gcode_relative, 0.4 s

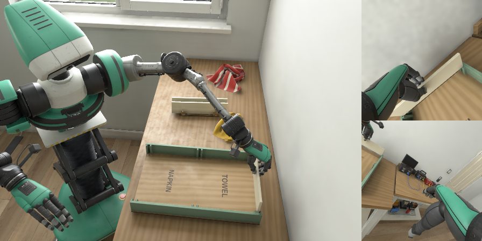R 539 -205 203, 36 15 -92, 85 36 39, 96, tips 15 -12 123, 21 106 124, 4 106 125, -13 107 122, -28 104 102. L 717 451 113, 4 2 -100, -76 -65 -4, 1, tips 15 -40 124, 21 -56 125, 4 -55 125, -13 -53 121, -27 -52 109. Base. Camera 1125 -187 975, -61 44 -66, 58 82 0

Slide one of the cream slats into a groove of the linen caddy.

T2 G91 G1 X-0.4 Y-0.2 Z-5.8 A0.0 B0.0 C0.0 S0.0
